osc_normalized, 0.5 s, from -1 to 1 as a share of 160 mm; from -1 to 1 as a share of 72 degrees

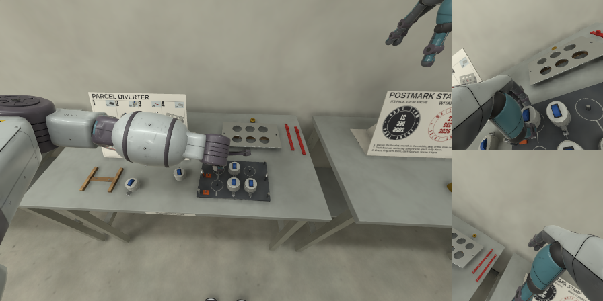R 669 -466 491, 0 0 -100, 100 0 0, 119, tips 21 -14 152, 30 130 154, 6 130 155. L 573 55 69, 0 0 -100, -97 -24 0, 41, tips 22 -27 153, 30 -89 155, 6 -89 154. Base. Head 3 50. Camera 143 3 662, 64 3 -77, 4 -100 0

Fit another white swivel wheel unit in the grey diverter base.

[0.000, 0.000, 0.000, 0.000, 0.000, 0.000, -1.00, 0.000, 0.000, 0.000, 0.000, 0.000, 0.000, 0.000, 0.000, 0.000, -0.011, -0.007, -0.068, 0.000, 0.000, -0.003, 0.57, 0.000, 0.000, 0.000, 0.000, 0.000, 0.000, 0.000, 0.000, 0.000, 0.000, 0.000, 0.000, 0.000, 0.000]
